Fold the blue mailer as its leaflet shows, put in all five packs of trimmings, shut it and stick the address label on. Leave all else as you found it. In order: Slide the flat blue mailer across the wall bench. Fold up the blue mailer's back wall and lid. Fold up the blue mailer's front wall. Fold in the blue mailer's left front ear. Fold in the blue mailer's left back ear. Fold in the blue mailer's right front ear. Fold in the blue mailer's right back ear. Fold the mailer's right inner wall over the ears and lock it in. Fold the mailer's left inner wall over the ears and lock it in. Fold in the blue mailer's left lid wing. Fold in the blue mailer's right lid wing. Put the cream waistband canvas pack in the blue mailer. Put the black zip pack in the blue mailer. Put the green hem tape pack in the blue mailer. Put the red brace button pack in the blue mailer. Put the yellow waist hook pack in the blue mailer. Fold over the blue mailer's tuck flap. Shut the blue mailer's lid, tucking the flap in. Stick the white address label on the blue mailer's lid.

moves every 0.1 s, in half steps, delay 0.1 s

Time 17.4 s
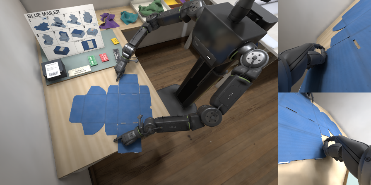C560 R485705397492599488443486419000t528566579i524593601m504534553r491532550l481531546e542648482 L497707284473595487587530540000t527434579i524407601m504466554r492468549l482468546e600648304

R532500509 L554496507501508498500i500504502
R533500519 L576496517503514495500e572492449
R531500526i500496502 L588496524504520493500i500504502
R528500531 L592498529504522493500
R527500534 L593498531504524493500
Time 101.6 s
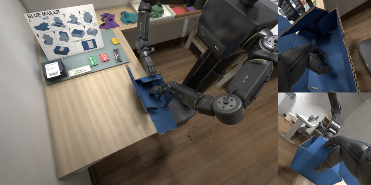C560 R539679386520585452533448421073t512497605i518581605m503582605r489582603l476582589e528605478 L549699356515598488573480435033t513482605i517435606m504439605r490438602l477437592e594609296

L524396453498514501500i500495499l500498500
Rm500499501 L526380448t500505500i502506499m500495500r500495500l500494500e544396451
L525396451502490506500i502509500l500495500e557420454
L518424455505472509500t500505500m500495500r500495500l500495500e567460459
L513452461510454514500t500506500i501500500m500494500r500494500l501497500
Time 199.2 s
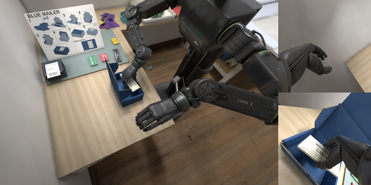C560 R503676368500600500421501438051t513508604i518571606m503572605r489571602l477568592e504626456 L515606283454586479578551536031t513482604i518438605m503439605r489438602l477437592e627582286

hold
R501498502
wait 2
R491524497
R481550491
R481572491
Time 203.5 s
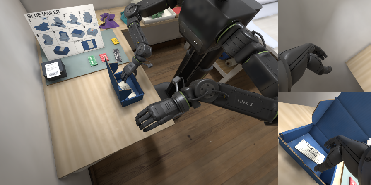C560 R503676376500600500419499442069t512498604i518580606m504580605r490580602l477580590e504625464 L515606283454586479578551536031t513482604i518438605m503439605r489438602l477437592e627582286

R475490639502518499500e519464626
R461496637502518499500e526458624
R451498636502520499500e532448622
R444500634500520500500
R441504632500518500500
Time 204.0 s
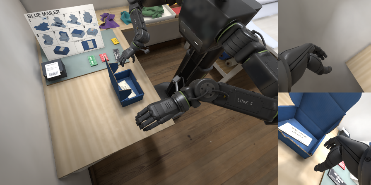C560 R497674405500600500412500453069t513499604i518580606m504580605r490580602l477580590e508618491 L514606284454586479578551536031t513482604i518438605m503439605r489438602l477437592e627582286

R438514629500518500500i500499500m500499500r500499500l499501500
R434524622500518500500
R430536615500518500500
R428550607502518499500
R440548585502514499500
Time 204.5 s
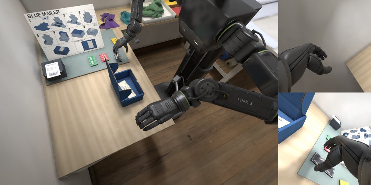C560 R484678431500600500406500465068t513499604i518579606m504579605r490580602l476581590e518607510 L515606284454586479578551536031t513482604i518438605m503439605r489438602l477437592e627582286

R464532553
R484514524
hold
hold
hold
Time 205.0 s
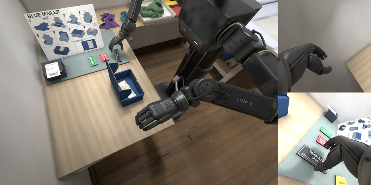C560 R476684442501600500404501471068t513499604i518579606m504579605r490580602l476581590e521605513 L514606284454586479578551536031t513482604i518438605m503439605r489438602l477437592e627582286

hold
hold
hold
R504498499
hold
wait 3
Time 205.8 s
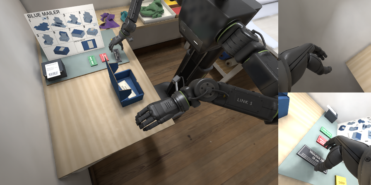C560 R476684442500600500404500471068t513499604i518579606m504579605r490580602l476581590e521606513 L514606284454586479578551536031t513482604i518438605m503439605r489438602l477437592e627582286

R501520504
R504542505
R504558507e494522487
R504560507498498501500e493524483
R504550505
R503536503
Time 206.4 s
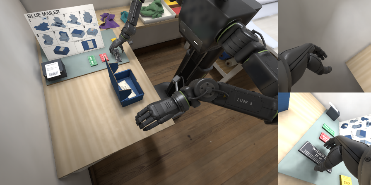C560 R476692442500600500404500471068t513499604i518579606m504579605r490580602l476581590e520609511 L514606284454586479578551536031t513482604i518438605m503439605r489438602l477437592e627582286

R502524501
R502516499
R502510499
hold
hold
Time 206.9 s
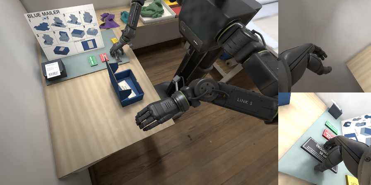C560 R476698443500600500405500470068t513499604i518579606m504579605r490580602l476581590e519612509 L514606284454586479578551536031t513482604i518438605m503439605r489438602l477437592e627582286

Rt500503500i500498500m500497500r500497500l500498501
Rt500508500i500493500m500491500r500492500l500493502
Rt500512500i500489500m500488500r500488500l500489502
Rt500512500i500489500m500488500r500488500l500489501
Rt500511500i500489500m500488500r500488500l500488500
Rt500510500i500490500m500488500r500495500l500495500
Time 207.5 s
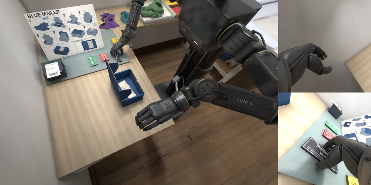C560 R476698442500600500405500470047t513510605i518568606m503571605r490568602l477569592e519612509 L514606284454586479578551536031t513482604i518438605m503439605r489438602l477437592e627582286

Rt500501500i500499500m500501500r500499500 L502498501
Rt500509499i500497499m500503500r500499500
Rt501517497i500493498m500501499r500498499
R501502502t501518496i500491498m500498499
R501502502t501519496i500488498m500495499l500499500
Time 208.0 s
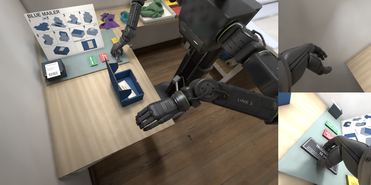C560 R477698443500600500405500470041t513513605i518566605m503567605r490565602l477564592e519612509 L515606284454586479578551536031t513482604i518438605m503439605r489438602l477437592e627582286

Rl500497500
hold
hold
R502486501t500518497
R502468501
R502438501
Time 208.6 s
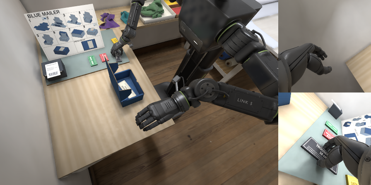C560 R477697443500600500405500470040t513513604i518566605m503566605r490565602l477561592e520611509 L514606284454586479578551536031t513482604i518438605m503439605r489438602l477437592e627582286

R507418496
R531420470500496500500
R559438439500492500500
R580454411500488500500
R586462397500486500500e467532453
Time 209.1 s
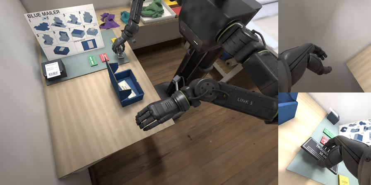C560 R482683436500600500405500468040t513513605i518565605m503566605r490565602l477561592e520606512 L515606284454586479578551536031t513482604i518438605m503439605r489438602l477437592e627582286

R579464387500484500500
R569468381500480500500
R556472373500476500500
R544476368500474500500e452544393
R537478366500472500500e453536385
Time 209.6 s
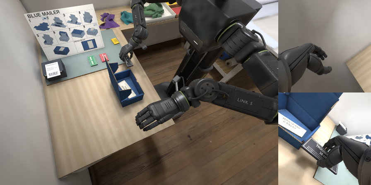C560 R497677412500600500411500455040t513513605i518565605m503566605r490565602l477561592e512615499 L515606284454586479578551536031t513482604i518438605m503439605r489438602l477437592e627582286

R533482365500474500500e460532378
R526486363499476498500e467528374
R520494363498480501500e476526371
R512506365498486501500e488526370
R506514373498492501500e499524377
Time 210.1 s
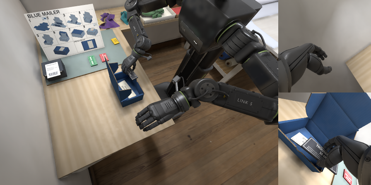C560 R502674382500600501420500441040t513513605i518565605m503566605r490565602l477561592e504622473 L515606284454586479578551536031t513482604i518438605m503439605r489438602l477437592e627582286

R503512412e503516413
R503506453
hold
hold
hold
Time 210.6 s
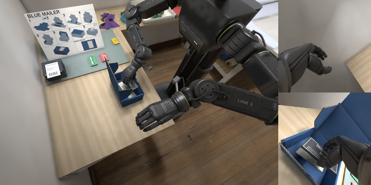C560 R502676368500600500421500439040t513513605i518565605m503566605r490565602l477561592e504625457 L515606283454586479578551536031t513482604i518438605m503439605r489438602l477437592e627582286

hold
hold
hold
R499500504
hold
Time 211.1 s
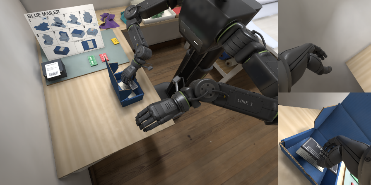C560 R502676368500600500421500439040t513513605i518565605m503566605r490565602l477561592e504626457 L515606283454586479578551536031t513482604i518438605m503439605r489438602l477437592e627582286

hold
hold
hold
R490532495
R480566489
R480596487t499518496i499488498
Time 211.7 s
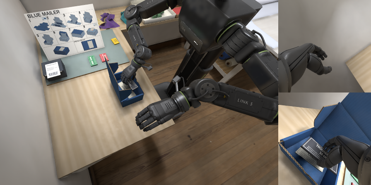C560 R502677368500600500421500439040t513513605i518565605m503566605r490565602l477561592e504626457 L515606283454586479578551536031t513482604i518438605m503439605r489438602l477437592e627582286

R483604493e524536482
R493584498
R496554501
R501532502
R502520501t501514498i500491499m500497500r501498500
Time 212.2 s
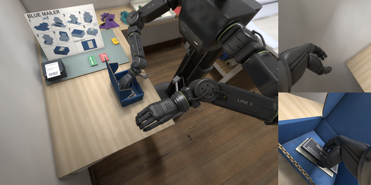C560 R498695366500600500421500439040t512513604i517565605m503566605r490565602l477561592e508632454 L515606283454586479578551536031t513482604i518438605m503439605r489438602l477437592e627582286

Rt500505500i500497500m500499500r500499500
Rt500499500i500501500m500501500r500501500l500501500
Rt500499500i500501500r500501500l500502500
Rt500499500i500502500m500502500r500502500l500503500
Rt500498500i500502500m500503500r500503500l500503500
Rt500494500i500505500m500507501r500506500l500507500
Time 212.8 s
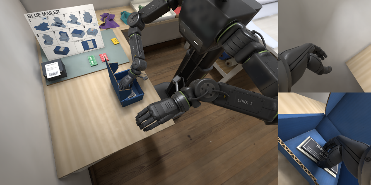C560 R499698365500600500421500439044t512511605i518568605m503567604r490567602l477564592e509634453 L515606284454586479578551536031t513482604i518438605m503439605r489438602l477437592e627582286

Rt501491500i500507500m500511501r500507500l500512500
Rt501494500i500505500m500512501
Rt501498500m500503500
Rm500498500
hold
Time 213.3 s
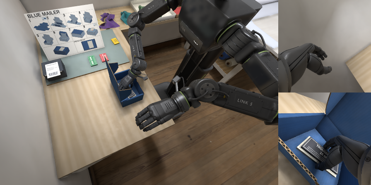C560 R499698365500600500421500439060t513503605i518574605m503578605r490575602l476576591e509634453 L515606283454586479578551536031t513482604i518438605m503439605r489438602l477437592e627582286

hold
hold
R505458503
R510416505
R520386511e470458513
R529380521t500499500i500502500m500501500r500502500l500502499e470454517
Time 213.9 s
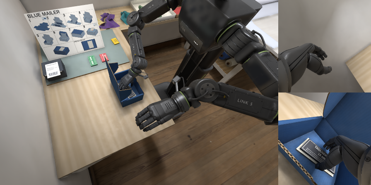C560 R499693366500600500421500439058t513504605i518574605m503575606r490575602l476576591e508632454 L515606283454586479578551536031t513482604i518438605m503439605r489438602l477437592e627582286

R527400555502504499500e468448541
R519424590502510499500t500497500i500503500m500503500r500503500l500503499e465434565
R512442617502516499500l501501500e464416584
R508450631502518499500t500497500i500503500m500503500r500503500l500501500e469404591
R503454635501518498500l500502499e479396596
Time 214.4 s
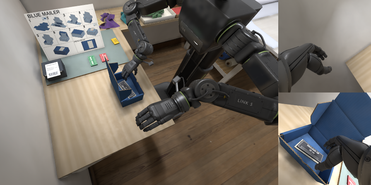C560 R504673378499600500418499442063t513501605i518577605m503577606r490578602l477579590e501620464 L515606283454586479578551536031t513482604i518438605m503439605r489438602l477437592e627582286

R494460633501518498500t500497500i500503500m500502500r500503500e492400600
R467474620501516498500m500502500l500502499e509418602
R437492602501512498500e523442599
R406512578502508499500e526464580
R386526557502506499500e520478554
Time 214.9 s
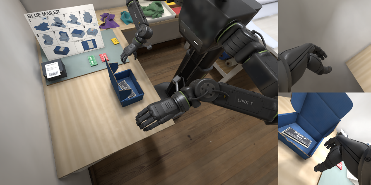C560 R499666403500600499412499452070t513498605i518581605m503580606r490581602l477579590e500602486 L515606284454586479578551536031t513482604i518438605m503439605r489438602l477437592e627582286

R375534543e514488531
R374536540e507490517
R374536538
R372534538499502502500i500501500m500501500r500501500l500503499
R371532536499504502500
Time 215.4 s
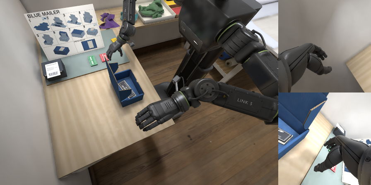C560 R474673413501600501411501454070t513498605i518581605m503581606r490581602l477579590e503598493 L514606284454586479578551536031t513482604i518438605m503439605r489438602l477437592e627582286

R370532533
R371532530
R373532530501502502500t500499500e479506450
R373534528e474508433
R376532526501502502500
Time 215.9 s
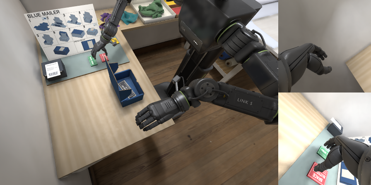C560 R447681420501600500410501456072t513498605i518582605m503581606r490582602l477582589e501600488 L514606284454586479578551536031t513482604i518438605m503439605r489438602l477437592e627582286

R410520519
R451508510
hold
hold
hold
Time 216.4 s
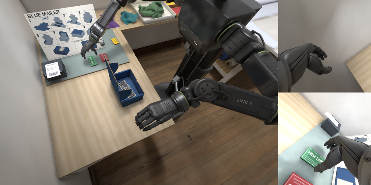C560 R430685424501600500410501456072t513497605i518582605m503581606r490582602l477582589e497601478 L514606284454586479578551536031t513482604i518438605m503439605r489438602l477437592e628582286

hold
hold
hold
hold
R504498499
hold
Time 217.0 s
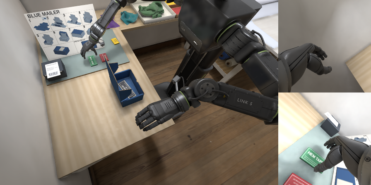C560 R430685424500600501410501456072t513497605i518582605m503581606r490582602l477582589e497601478 L514606284454586479578551536031t513482604i518438605m503439605r489438602l477437592e627582286

hold
hold
hold
R505518503498502501500
R506538507
R507554508
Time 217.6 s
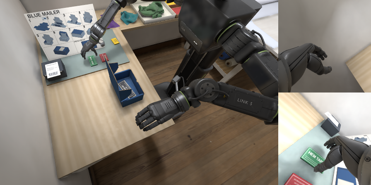C560 R430687424500600500410500457072t513497605i518582605m503581606r490582602l477582589e497602478 L515606284454586479578551536031t513482604i518438605m503439605r489438602l477437592e627582286

R506558507
R506548505501502502500
R505534503
R505522503
R503516503
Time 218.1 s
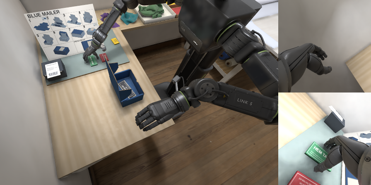C560 R431697424500600500409500458072t513497605i518582605m503581606r490582602l477582589e498608474 L514606284454586479578551536031t513482604i518438605m503439605r489438602l477437592e627582286

R501510502
hold
hold
Rt500502500i500497500m500497500r500497500l500498501
Rt500508500i500492500m500492500r500492500l500493503
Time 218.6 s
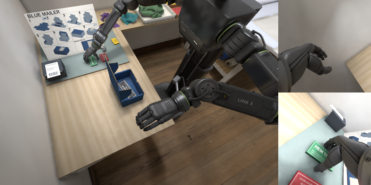C560 R431698425499600500409499458072t513497605i518582605m503581605r490582602l477582589e498610473 L515606284454586479578551536031t513482604i518438605m503439605r489438602l477437592e627582286

R504502501499500498500t500511500i500488500m500488500r500488500l500490503
Rt500511500i500488500m500488500r500488500l500489502
Rt500511500i500488500m500488500r500488500l500488500
Rt500511500i500495500m500488500r500495500l500491500
Rt500500499i500499500m500495500r500499500l500498500
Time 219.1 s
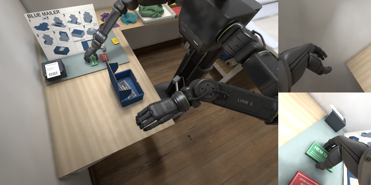C560 R431698425500600500409500458049t513507605i518566606m503570605r490566602l477566592e498610473 L515606284454586479578551536031t513482604i518438605m503439605r489438602l477437592e627582286

Rt500507500i500497500m500502500r500499500
Rt501514499i500493499m500502500
Rt501519498i500490498m500500499r500497500
hold
Rt500519497i500487498m500494499r500497499l500497500
hold
